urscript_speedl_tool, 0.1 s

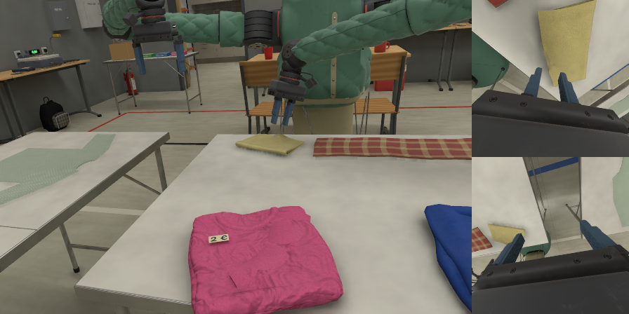R -216 114 957, 0 100 0, -96 0 27, 110. L 112 318 1039, -29 94 -15, -84 -33 -42, 34. Camera 1100, -3 38 92, 100 9 0

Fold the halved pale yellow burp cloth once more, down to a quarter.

speedl(in_tool([0.001, -0.002, 0.000, 0.00, 0.00, 0.00]), a=5) # right
rq_move(0) # right
speedl(in_tool([-0.034, 0.065, -0.018, 0.37, -0.21, 0.84]), a=5) # left
rq_move(170) # left
